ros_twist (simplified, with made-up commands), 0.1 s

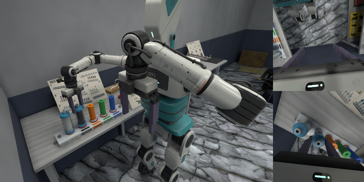R 450 -367 973, 0 0 -100, -93 -38 0, 56. L 406 170 1185, 0 0 -100, 0 100 0, 128. Base. Camera 669 468 1516, -58 -66 -48, -74 67 -2

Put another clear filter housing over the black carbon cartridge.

right_twist: {linear: {x: 0.000, y: 0.000, z: 0.000}, angular: {x: 0.00, y: 0.00, z: -1.69}}
right_gripper: {position: 0.051}
left_twist: {linear: {x: 0.000, y: 0.000, z: 0.000}, angular: {x: 0.00, y: 0.00, z: 0.00}}
left_gripper: {position: 0.128}
cmd_vel: {linear: {x: 0.000, y: 0.000}, angular: {z: 0.00}}
